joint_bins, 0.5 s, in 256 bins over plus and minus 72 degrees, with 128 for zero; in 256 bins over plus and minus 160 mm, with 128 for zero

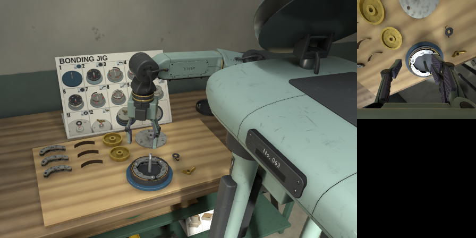R joints 35 109 -73 125 -64 93 120, 531 193 125, 0 -1 -100, -45 -89 1, 69. Torso joints 613. Base. Camera -271 462 726, 77 -37 -52, -39 -92 8

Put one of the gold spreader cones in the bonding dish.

114 122 113 109 115 126 107 187 128 128 128 128
